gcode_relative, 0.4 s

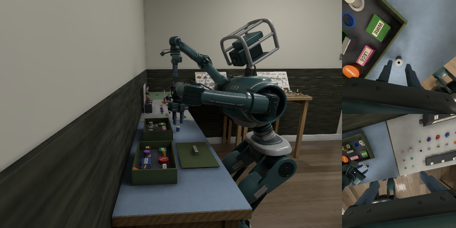R 382 -335 319, 0 0 -100, 0 -100 0, 110. L 386 -81 59, 0 0 -100, -89 -45 0, 36. Base. Camera 506 1009 400, -7 -96 -26, -100 7 0

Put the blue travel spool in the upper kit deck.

T2 G91 G1 X-0.7 Y-0.2 Z-11.2
